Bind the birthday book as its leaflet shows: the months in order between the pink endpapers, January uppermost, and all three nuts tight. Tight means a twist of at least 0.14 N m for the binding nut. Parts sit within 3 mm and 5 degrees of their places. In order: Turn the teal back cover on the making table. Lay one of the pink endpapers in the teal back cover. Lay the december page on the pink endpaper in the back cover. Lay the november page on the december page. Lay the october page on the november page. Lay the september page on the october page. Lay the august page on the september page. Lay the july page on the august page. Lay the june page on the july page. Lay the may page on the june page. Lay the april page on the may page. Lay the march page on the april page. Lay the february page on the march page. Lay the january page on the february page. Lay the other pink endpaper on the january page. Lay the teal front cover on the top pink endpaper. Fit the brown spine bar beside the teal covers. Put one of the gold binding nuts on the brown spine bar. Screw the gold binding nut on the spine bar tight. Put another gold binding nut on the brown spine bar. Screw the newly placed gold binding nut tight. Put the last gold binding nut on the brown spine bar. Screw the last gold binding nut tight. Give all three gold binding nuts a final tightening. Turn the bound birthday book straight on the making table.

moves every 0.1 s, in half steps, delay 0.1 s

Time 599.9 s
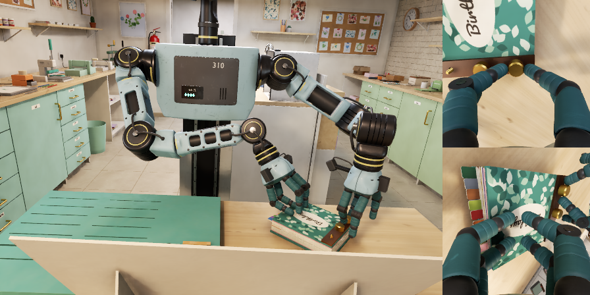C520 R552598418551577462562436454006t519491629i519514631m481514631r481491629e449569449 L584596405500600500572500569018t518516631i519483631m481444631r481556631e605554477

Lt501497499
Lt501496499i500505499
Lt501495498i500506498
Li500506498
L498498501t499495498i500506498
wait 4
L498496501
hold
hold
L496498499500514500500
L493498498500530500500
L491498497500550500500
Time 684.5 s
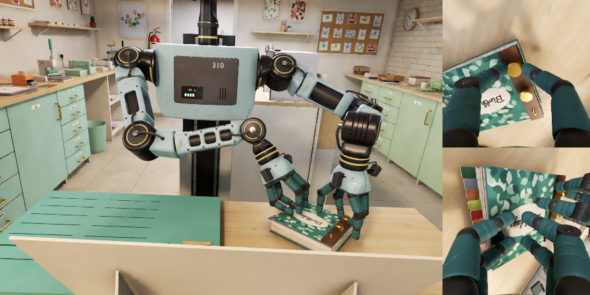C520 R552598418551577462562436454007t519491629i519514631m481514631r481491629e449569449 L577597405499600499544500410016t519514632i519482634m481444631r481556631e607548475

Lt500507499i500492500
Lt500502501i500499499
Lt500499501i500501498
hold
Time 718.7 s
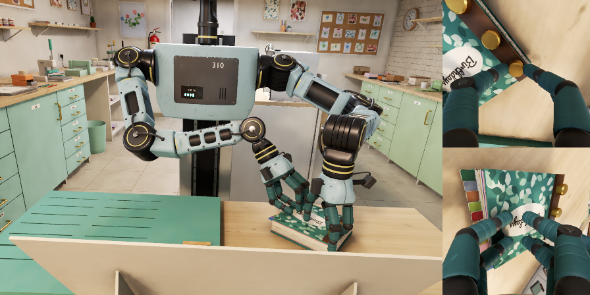C520 R552597419551577462562436454010t519489630i519515631m481515631r481488630e449570450 L562595391499600499520500402016t519515632i519483632m481444631r481556631e599545458

Rt500484504 L498500513500586500500
Rt500483504r500483504 L502500514500590500500
Rt500483504r500483504 L504498513500590500500
Rt500482504r500483505 L507498515500592500500
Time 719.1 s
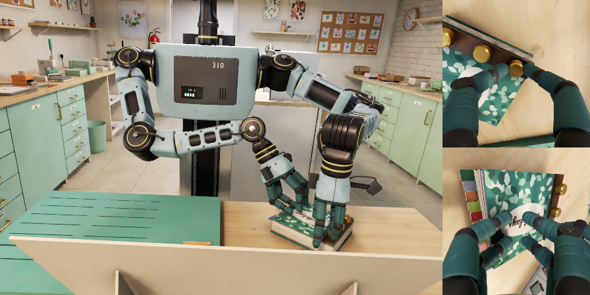C520 R552597419552577462562436454011t519488630i519515631m481515631r481487630e449570450 L562596393499600500468500405016t519515632i519483632m481444631r481556631e600544460

Rr500482505 L506498513500588500500
Rt500482504 L506500513500578500500
Rt500481504r500482504 L505500509500566500500
Rr500481504 L504500507500552500500
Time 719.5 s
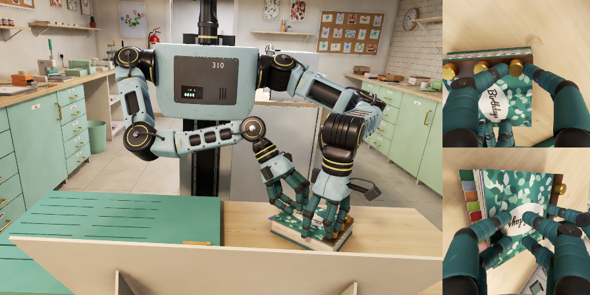C520 R553597419552577461561436454012t519487630i519515631m481515631r481487630e449569450 L563596395499600500430499428016t519515632i519483632m481444631r481556631e602543461

R496518501t500481504 L504498505500538500500
hold
Rt500480504r500481504
Rr500480504
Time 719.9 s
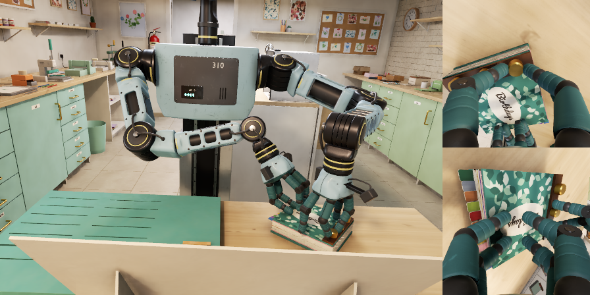C520 R553597419552576461561436454012t519486631i519515631m481515631r481486631e449569450 L564596396499600500415499448016t519515631i519483632m481444631r481556631e603542462

hold
Rt500480504
Lt500505499i500496500
Rt500480504 Lt500504499
Rr500480504 Lt500504498
Rt500479504 Lt500505500i500498500
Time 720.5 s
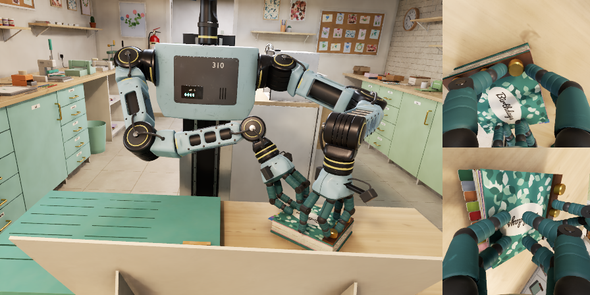C520 R553596419552576461561435454013t519486631i519515631m481515631r481486631e449569450 L564595396499600500414499448022t519519631i519480632m481444631r481556631e603542462

Rr500479504 Lt500503501
hold
hold
Rr500479504 Lt500499500i500500499
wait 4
L500502500
hold
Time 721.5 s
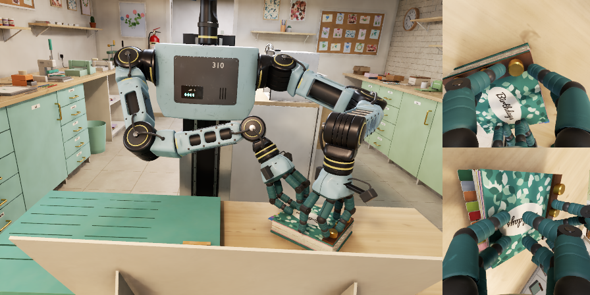C520 R553596419552576461561435455014t519485631i519515631m481515631r481485631e449569450 L564595396499600500414499448026t519521631i519479631m481444631r481556631e603542462

hold
Rt500479503
hold
Rr500479504
hold
L497498499500492500500
Rr500479504 L497498497500476500500
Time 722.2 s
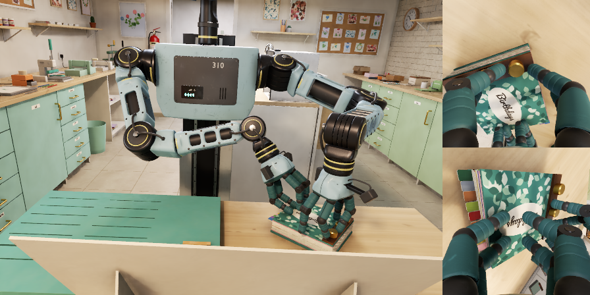C520 R553596419552576461561435454014t519485631i519515631m481515631r481485631e450569450 L564596396499600500414499448026t519521631i519479631m481444631r481556631e603542462

L494498495500456500500
Rt500479504 L492498494500434500500
L491498490500414500500
L491498486500396500500
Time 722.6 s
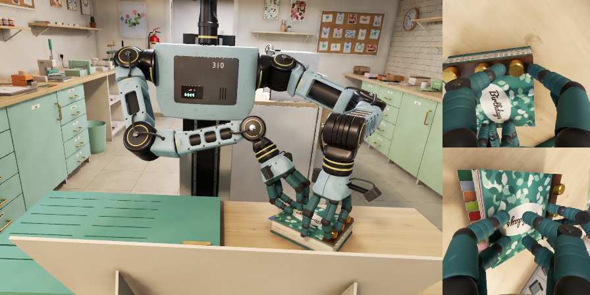C520 R553596419552576461561435454014t519485631i519515631m481515631r481485631e450569450 L563596395499600500431499427026t519521631i519479631m481444631r481556631e602543462

Rr500479504 L493498483500384500500
L494498481500376500500
L496498480500374500500
L498500480500372500500
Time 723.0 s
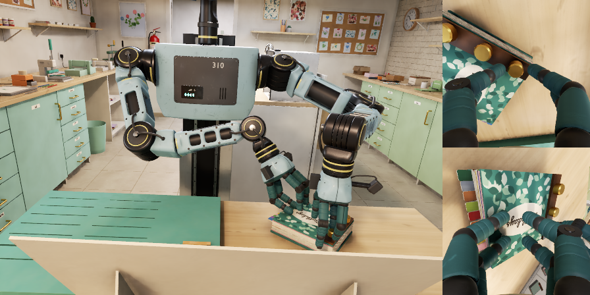C520 R553596419552576461561435455014t519485631i519515631m481515631r481485631e450569450 L562595392499600500490499400026t519521631i519479631m481444631r481556631e600545460

L503500482500372500500
Rt500480504 L507500483500372500500
L512500486500374500500
L515502489500374500500
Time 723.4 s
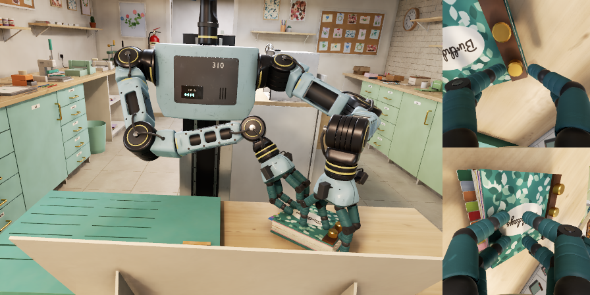C520 R553596419552576461561435455014t519485631i519515631m481515631r481485631e450569450 L563595389499600499560500420026t519521631i519479631m481444631r481556631e598546458

L516502491500374500500
L517502495500372500500
L518500497500372500500
Rt500480503 L519500500500372500500
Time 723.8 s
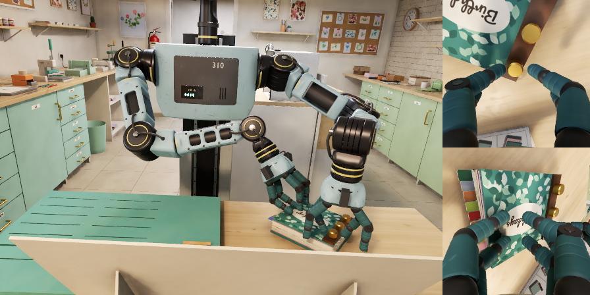C520 R553596419552576461561435455014t519485631i519515631m481515631r481485631e449569450 L566596388500600499598500480026t519521631i519479631m481444631r481556631e597548457

L518500503500380500500
L516502505502392499500
L513502507502408499500
Rt500481503 L511500507500426500500
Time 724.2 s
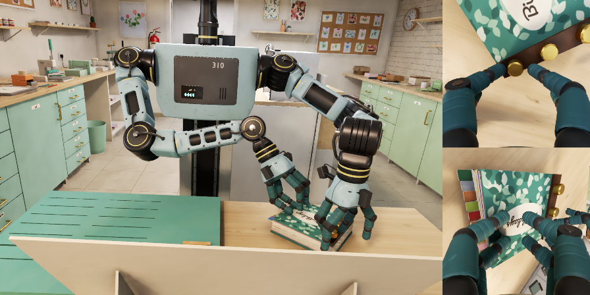C520 R553596419552576461561435455014t519485631i519515631m481515631r481485631e449569450 L569596388500600499589500545026t519521631i519479631m481444631r481556631e597550459

L506500506500448500500
hold
L501500502500488500500
hold
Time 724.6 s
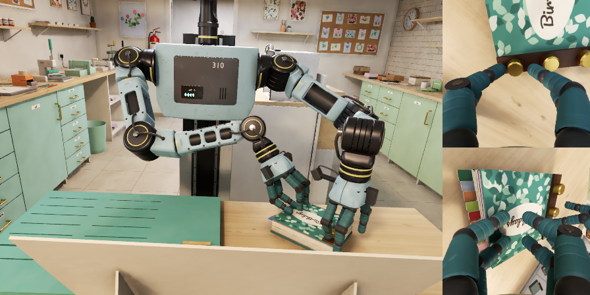C520 R553596419552576461561435455014t519485631i519515631m481515631r481485631e450569450 L570596389500600500573500569026t519521631i519479631m481444631r481556631e597550460

hold
Rr500479503
Lt500494500i500504500
hold
hold
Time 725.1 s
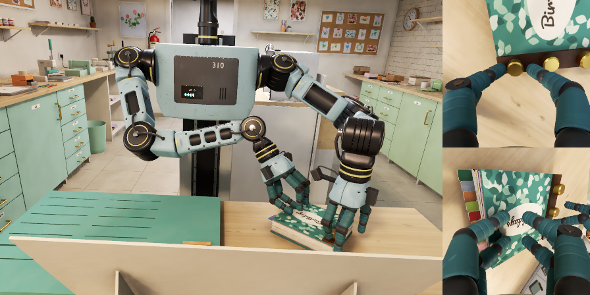C520 R553596419552576461561435455014t519485631i519515631m481515631r481485631e450569450 L570596389500600500572500569021t519518631i519481631m481444631r481556631e597550460

Li500504500
hold
Lt500499500i500503501
Lt500498499i500504500
hold
Lt500497499i500506498
Li500507498
Lt499497500
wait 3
L497498499500514500500
L495498497500528500500
